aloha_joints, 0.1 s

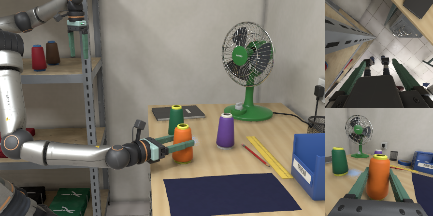R joints -16 26 51 77 -57 36 -95, 381 -662 69, 96 -27 0, -27 -96 0, 53. L joints 97 -5 -69 68 89 -111 74, 431 -64 268, 0 0 -100, 0 -100 0, 80. Torso joints 306. Camera -412 -1284 495, 71 64 -30, 67 -74 0
[1.690, -0.094, -1.210, 1.180, 1.549, -1.939, 1.292, 1.00, -0.284, 0.451, 0.886, 1.347, -1.003, 0.624, -1.650, 0.66, 0.306]

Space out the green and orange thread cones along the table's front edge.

[1.690, -0.094, -1.210, 1.180, 1.549, -1.939, 1.291, 1.00, -0.284, 0.451, 0.886, 1.347, -1.003, 0.624, -1.650, 1.00, 0.306]
